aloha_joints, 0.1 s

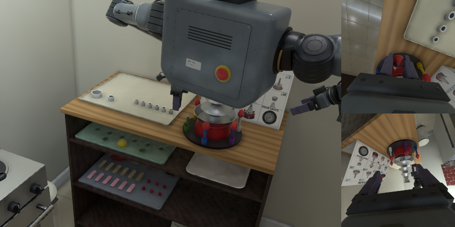R joints -52 116 18 126 -9 21 60, 376 -182 269, 7 76 -64, -100 9 0, 94. L joints 70 71 -103 130 -68 -25 75, 277 314 129, 0 0 -100, 94 34 0, 29. Torso joints 607. Base. Camera -896 -429 861, 73 48 -49, 58 -81 7
[1.220, 1.247, -1.800, 2.276, -1.194, -0.441, 1.309, 0.31, -0.915, 2.027, 0.322, 2.199, -0.153, 0.368, 1.047, 1.00, 0.607, 0.000, 0.000, 0.000]

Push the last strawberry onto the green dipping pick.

[1.212, 1.173, -1.783, 2.276, -1.227, -0.451, 1.555, 0.25, -0.915, 2.027, 0.322, 2.198, -0.153, 0.369, 1.047, 1.00, 0.607, 0.000, 0.000, 0.000]
